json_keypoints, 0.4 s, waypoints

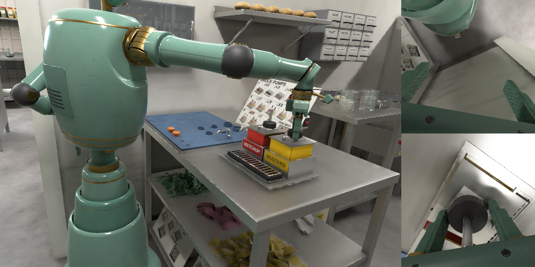R 380 -636 990, 0 0 -100, -90 -43 0, 58. L 70 262 711, 1 2 -100, -53 85 1, 110. Base. Camera -521 -974 1271, 72 62 -32, 66 -75 5
{"right": {"points": [380.5, -636.4, 1110.3, 415.5, -619.5, 990.3, 345.1, -653.2, 990.4]}, "left": {"points": [68.7, 260.5, 830.7, 35.6, 317.7, 711.3, 104.1, 207.2, 710.1]}, "base": [0.0, 0.0, 0.000]}

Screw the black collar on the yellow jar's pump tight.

{"right": {"points": [381.0, -636.2, 1111.1, 390.4, -598.3, 991.1, 371.6, -674.2, 991.1]}, "left": {"points": [68.6, 261.2, 830.6, 35.6, 317.7, 710.9, 104.3, 207.4, 710.4]}, "base": [0.2, -0.2, 0.001]}
